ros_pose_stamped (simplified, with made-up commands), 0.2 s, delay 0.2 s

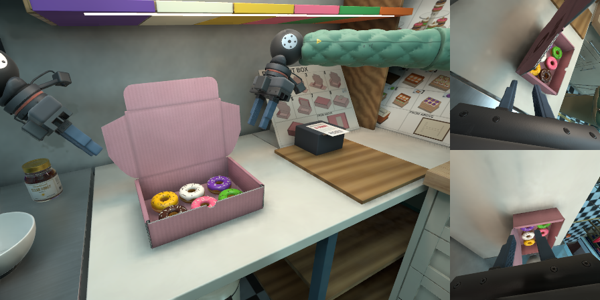R 723 -223 161, -4 49 -87, -100 -2 4, 37. L 791 172 164, -14 -58 -80, -92 -21 32, 31. Base. Camera 246 170 354, 78 -47 -40, -53 -85 -4
right_pose: {position: {x: 0.7226, y: -0.2232, z: 0.1606}, orientation: {x: -0.685, y: 0.682, z: 0.197, w: 0.165}}
right_gripper: {position: 0.0370}
left_pose: {position: {x: 0.7913, y: 0.1724, z: 0.1644}, orientation: {x: 0.770, y: -0.555, z: 0.120, w: 0.291}}
left_gripper: {position: 0.0306}
base: {forward: 0.0000, left: 0.0000, turn_left: 0.000}

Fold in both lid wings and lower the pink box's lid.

right_pose: {position: {x: 0.7516, y: -0.2190, z: 0.1696}, orientation: {x: -0.643, y: 0.709, z: 0.221, w: 0.187}}
right_gripper: {position: 0.0313}
left_pose: {position: {x: 0.7998, y: 0.1691, z: 0.1624}, orientation: {x: 0.682, y: -0.661, z: 0.159, w: 0.267}}
